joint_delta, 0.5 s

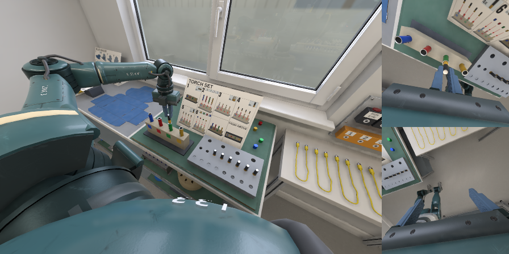R joints -13 131 37 95 -48 101 -153, 381 -336 499, 0 0 -100, 0 -100 0, 110. L joints 106 77 -112 101 -87 85 -136, 410 431 207, -3 0 -100, 36 -93 -1, 13. Torso joints 459. Base. Head 38 44. Camera 94 50 590, 57 44 -70, 61 -79 0

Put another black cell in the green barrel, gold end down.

L453493485495481442503495 B500500500 E499500
